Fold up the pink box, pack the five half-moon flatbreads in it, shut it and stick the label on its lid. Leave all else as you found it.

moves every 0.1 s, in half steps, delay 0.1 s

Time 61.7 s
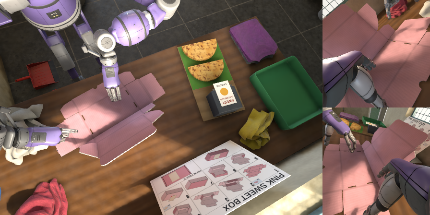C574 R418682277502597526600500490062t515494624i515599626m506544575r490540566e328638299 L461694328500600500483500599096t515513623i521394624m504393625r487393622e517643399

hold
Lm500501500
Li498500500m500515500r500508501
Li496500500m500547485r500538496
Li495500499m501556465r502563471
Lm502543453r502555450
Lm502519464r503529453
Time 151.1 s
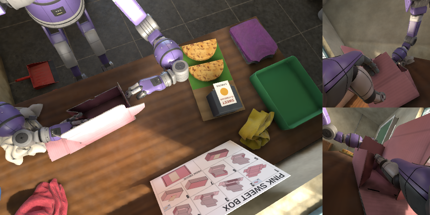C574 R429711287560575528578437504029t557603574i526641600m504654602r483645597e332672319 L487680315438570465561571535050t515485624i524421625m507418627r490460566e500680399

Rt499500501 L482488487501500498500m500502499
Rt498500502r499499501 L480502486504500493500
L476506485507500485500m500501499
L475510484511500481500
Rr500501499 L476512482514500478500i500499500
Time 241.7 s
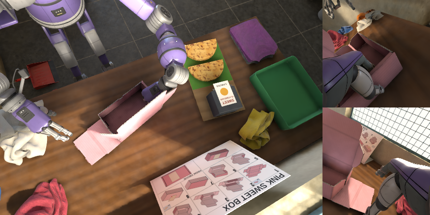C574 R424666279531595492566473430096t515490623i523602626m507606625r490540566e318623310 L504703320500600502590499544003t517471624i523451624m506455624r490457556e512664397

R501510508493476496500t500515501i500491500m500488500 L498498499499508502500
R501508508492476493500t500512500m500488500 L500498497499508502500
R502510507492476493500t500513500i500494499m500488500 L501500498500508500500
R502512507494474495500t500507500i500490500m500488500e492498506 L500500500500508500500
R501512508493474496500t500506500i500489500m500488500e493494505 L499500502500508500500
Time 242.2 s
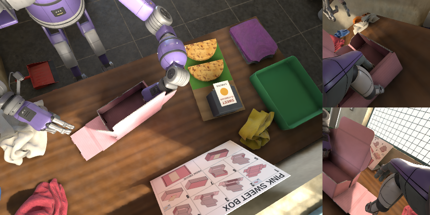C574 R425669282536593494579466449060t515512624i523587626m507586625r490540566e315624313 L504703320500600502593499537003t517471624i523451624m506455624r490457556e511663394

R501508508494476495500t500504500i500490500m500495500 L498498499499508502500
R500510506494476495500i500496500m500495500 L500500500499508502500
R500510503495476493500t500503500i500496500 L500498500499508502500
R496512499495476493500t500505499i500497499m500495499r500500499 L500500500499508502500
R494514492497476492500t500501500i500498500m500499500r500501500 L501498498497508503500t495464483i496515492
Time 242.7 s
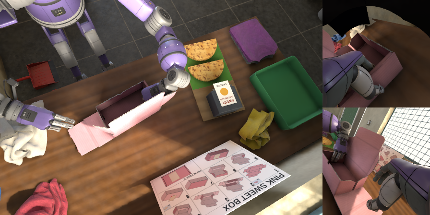C574 R425672283542590497586459470046t515516624i523577625m507577625r490540566e314624313 L504703320499600501596500530003t517471624i523451624m506455624r490457556e511662393

R492516482501476490500 L503498500497508503500
R487516475505478488500r500500501e503550500 L502498501499508504500
R484516470507478485500 L502498501498508506500
R482516469509478487500 L502498501496506505500
R485514466509478487500 L502498501495502506500
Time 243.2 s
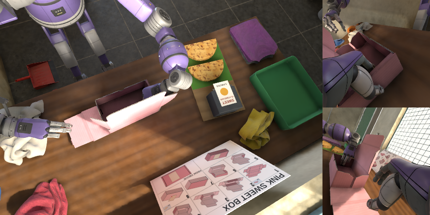C574 R421676277551585512586450486046t515516624i523577626m507577625r490540567e316634312 L504703320496600499597504523003t516472624i523451624m506455624r490456556e510662391

R486514467507480485500e527540487 L503500503496502507500
R485518466507480485500e534546485 L504498501496500507500
R485520469509482487500e539546486 L504498501496500507500
R492512482507488492500e526526491 L502500501498500506500
hold
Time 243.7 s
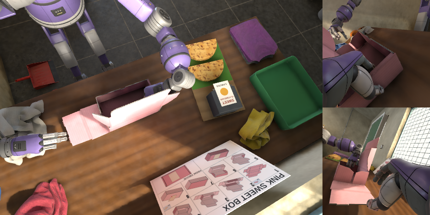C574 R418679269558577527580441496046t515516624i523577626m507577625r490540567e324644309 L505702320490599496597511522003t516472624i523451624m506455624r490456556e510662392

hold
hold
R499522507502502494500 L500498500
R498544514505504491500e494536516
R498552517505506491500e496544517
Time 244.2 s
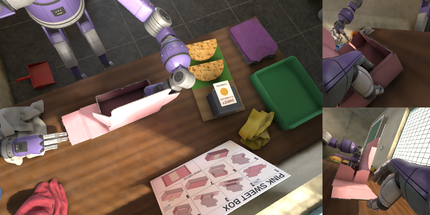C574 R418684271561575527578438494046t515516624i523577626m507577625r490540567e324648310 L505702320490599496597511522003t516472624i523451624m506455624r490456556e510662392

R506548518505504491500e501544517
R520538520502502494500e508540512
R534524521e513532506
R543512524e516526503
R543504521e516522503 Lt498472490i497511495m498510493
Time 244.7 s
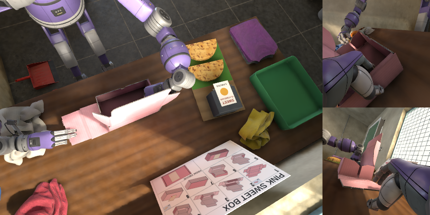C574 R425693276564571528576435491046t515516624i523577626m507577625r490540567e326658313 L505702320490599496597511522003t516472624i523451624m506455624r490456556e510662392

R528500513e510514501 Lt498490498i499504499m499504498
Lt500501500i500499500m500499500
L500500500t500501500
Lt499501499i500498499m500498500
Lt499501499i500497500m500497500
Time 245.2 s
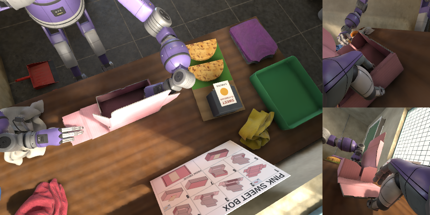C574 R428693278564571527576435491046t515516624i523577626m507577625r490540567e327660313 L505702320490599496597511522008t517475625i523450624m506454624r490457556e510662392

Lt499503499i500492500m500492500r500501502
Lt499507499i501485501m500483500
Lt498512500i501481501m500479501r500502508
Lt499509500i500483501m500480501r500502507
Lt500503501i500489501m500486501r500502507
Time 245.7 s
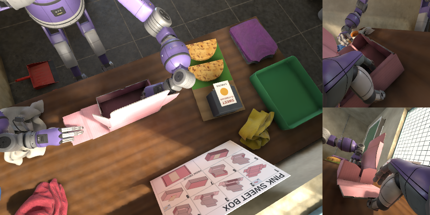C574 R428693278564571527576435491046t515516624i523577626m507577625r490540567e327660313 L505702320489599495597511522040t515486624i524430625m506432625r490459563e510662392

Lt500498500
Lt500495500
Lt500496500
L502494501t500501501i500497500m500497500
L506462502
L509428502t500502500i500497500
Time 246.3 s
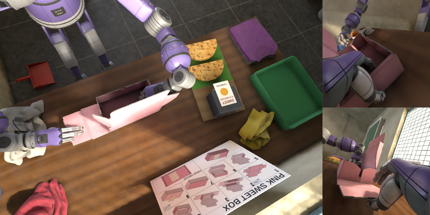C574 R428693278564571527576435491046t515516624i523577626m507577625r490540567e327660313 L505701320489599496597511522045t515483624i524424626m506423626r490460566e511661392

L509412502t500504500i500495500m500496500
L504414501501496498500t500502500i500498500m500498500
L482442493504486495500t500506500i500494500m500494500
L462472483505474494500t500502500i500498500m500498500
L450494478505470494500t500507500i500493500m500493500
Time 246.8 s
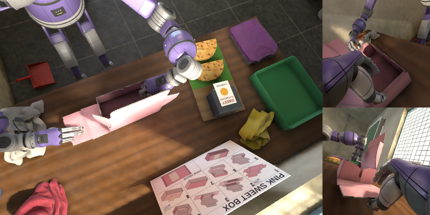C574 R428693278564571527576435491046t515516624i523577626m507577625r490540567e327660313 L504682319492600496595508529056t515488625i524418626m506418626r490460566e514656392

L447502479505468494500t500502500i500498500m500498500
L447506479505468494500t500507500i500493500m500493500
L452510480505470494500t500503500i500498500m500497500
L461534485504476495500t500508500i500493500m500492500
L474562491503484497500t500503500i500497500m500497500
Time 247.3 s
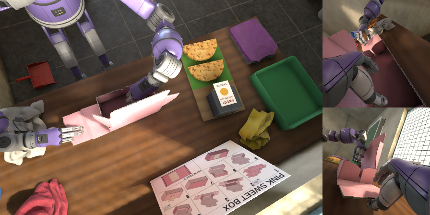C574 R428693278564571527576435491046t515516624i523577626m507577625r490540567e327660313 L491683314500600501583500556069t515495625i524411626m506411626r490460566e512660393

L487582497501492498500t500508500i500492500m500493500
L497586500t500507500i500493500m500494500
L502576501
L502554501
L502548501
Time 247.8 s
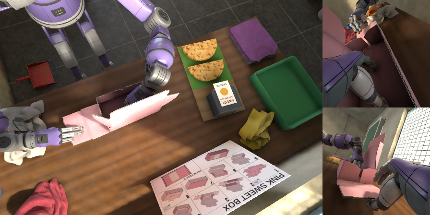C574 R428693278564571527576435491046t515516624i523577626m507577625r490540567e327660313 L488704313500600502580499560088t515505625i524401626m506402626r490460566e509668396

L500546503
Rt500501500 L500540506
hold
Lt501498500m500497502
Lt501497500i500500499
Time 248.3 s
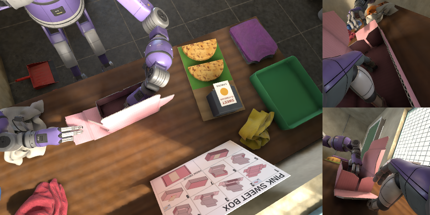C574 R428693278564571527576435491046t515515624i523577626m507577625r490540567e327660313 L488706313500600499580501560089t514507624i524402626m507404624r490460566e509669397

Lm499496502
Rt501502500 Lt501496500
R504502495 Lt501495500m499495503
R505502494
Lt502495501m499495503
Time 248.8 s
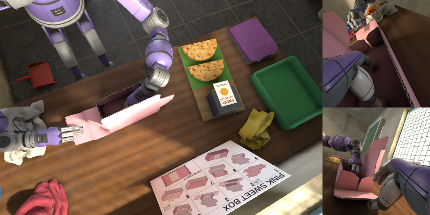C574 R428693278564571527576435491046t515516624i523577626m507577625r490540567e328660313 L488706313500600498580501560089t514506623i524402625m507403624r490460566e509669397

Lt502495501i500500501
Rt500503500 Lm499496503
L502538504m499495503
R507496501497496497500 Lt502494502
R514484512494488492500e511514502
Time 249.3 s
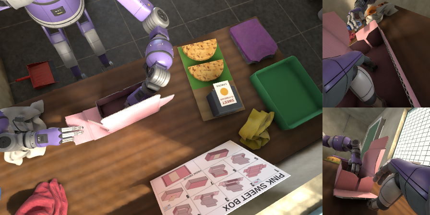C574 R428692278565571527575434493045t515516625i523577626m507577625r490540567e328660313 L488706313499600498580502560089t515506624i524401626m507403625r490460566e509669397

R520476520490482487500e519524503
R523474525488478487500e523524501
R529474528487478491500e526522501 Lt502494501m498494502
R536472531487480494500t501502500e527518499
R541474532489486498500e524508494 Lt502493501m498493502
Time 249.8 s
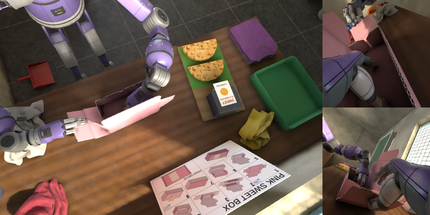C574 R435684286566568531568428514045t514517625i523577626m507577625r490540567e334666313 L488706313499600498580502560089t515506624i524402626m507403625r490460566e509669397

R548478530490494505500t502502500
R548488515491504508500
R540502487488518505500 Lm497493502
R527514468486530504500t501503499
R511516462490536502500t499504499
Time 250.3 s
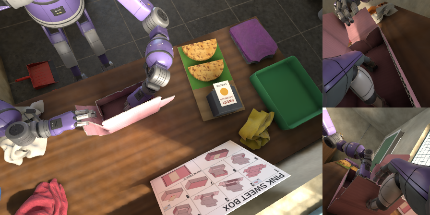C574 R444681287565574516573433516048t517514625i523577626m507577625r490540564e336664312 L488706313499600498580502560088t515504624i524402626m505401625r490460566e509669397

R501512462497536500500t499505499
R502508457501538498500 Lm500494502
R509506452501536498500t499505500e487484497
R526506448501534498500r500500502e506476484 Lm501495502
R521502466502520501500t499503500e512484486 Lt501496501m502495501
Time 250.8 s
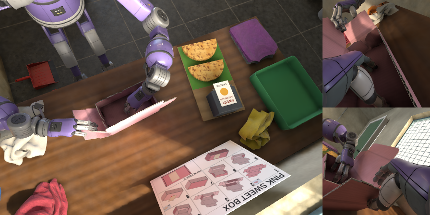C574 R447682276567574493574433493044t515518624i523577626m507577625r490540566e332661311 L488706313499600498580502560087t516503624i524402626m504401626r490460566e509669397

R497500500504492501500r500500501e500506503
R476498525508472499500t500501500r500500499 Lm503495501
R478494529516470500500 Lt500497501m503496501
R487490528523472501500t501500500
R492490525527472502500t501500500 Lt499497501
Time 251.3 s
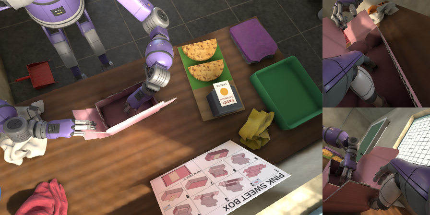C574 R443680282566574513575434499044t514518624i523577626m507577625r490540566e332662312 L488706312500600498579501561087t516503625i524402626m505401625r490460566e509669397

R496492520523478501500t501500500 Lt499498501
R498496509513490500500t501500500 Lm501500501
R502500501504496501500t502500500 Lt499494501i500503501m501503501r500499498
Rt502500500 Lt499488501i499505501m501506501r500500497
R503504497500500500500 Lt499482501i499508501m501508501
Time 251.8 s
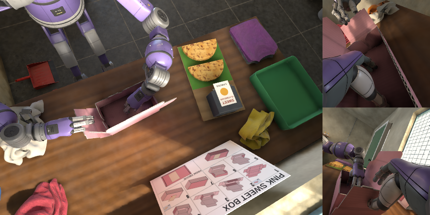C574 R442679285563572528575434500045t515517624i523577626m507577625r490540566e335662311 L488706312500600498579501561087t516504625i524403626m505402624r490460564e509669397

Lt500482501r500500497
Lt500484501i500506501m501507501r500500497
Lt500486501i500505501m501506501
Rt501500501 Lt500489501i500504500m501505501r500499497
R504504498 Lt499492501i500503500m501504501
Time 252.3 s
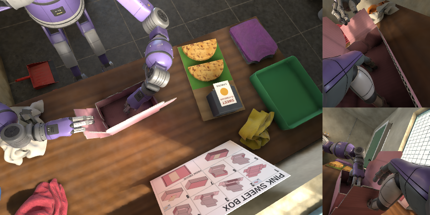C574 R442679285563572528575434500046t515516624i523577626m507577625r490540566e335663311 L488706312500600499579501561087t516504624i523403626m505401624r490460560e509669397

Lt499494501i500502500m502503501r500499498
Rt501501500 Lt499495501r500499499
Lt499496501i500501501m502502502r500500501
Lt499497500i500501500r500500502
Rt500499499i500502500m500502500 Lt499498500m502501501r500501503
R512502489490506502500 Li501500500r500501503
R523504480478514505500t500499499 Lr500501503
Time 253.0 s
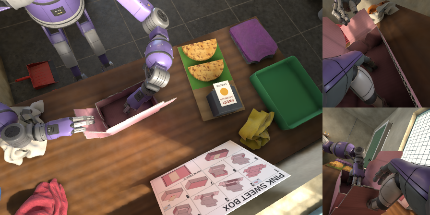C574 R443679284563573525576435501049t515514624i523578626m507578625r490540566e335662311 L488706312500600499579501561088t516505624i523403625m505402624r490459561e509669397

R528504474470518504500
R526502472473516503500t500499500i500502500m500502500 Lt499499501r500500502
R515504473482516506500t500493500i500508500m500507500
R504506474493518508500t500492500e489472491
R498508477499518510500t500493500e488468490 Lt499499500r500500501
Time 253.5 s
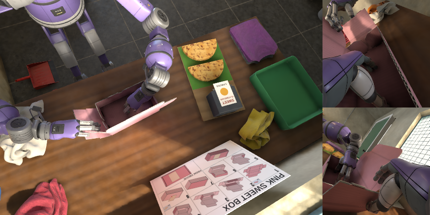C574 R447681277561579500579439500062t515507624i523585626m507584625r490540566e334658309 L488706312500600499579501561087t516504625i524403626m505402624r490460564e509669397

R498506477501520508500t500497500i500501500 Lt499497500i500501500m501502501
R504508477501520508500t500494500i500505500m499507500 Lt499495500r500500499
R508510478501518508500t500492500i500507500m499510500 Lt499496500r500499498
R511510478501518508500t500492500m499510500 L502538510506502500500t499497500
R511508478502520507500t500496500i500502500m499507499 Li500501500m502501501r500500499
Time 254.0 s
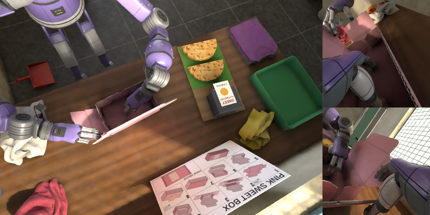C574 R448683271554584491583446486081t515497624i523592626m507593626r490540566e334651306 L488706312500600499579501561088t515505624i523403625m505402624r490459563e509669397

R520510477503522508500t500494500i500506500m499510499
R531514476503524508500i500505500m499509499 Lt500498501
R537514479502524507500t501492498i500506500m499514499 Li500500501r500500501
R534510485500520506500t501499500i500502500m500501500
R510504501500506503500t500502501i500499499m501495501
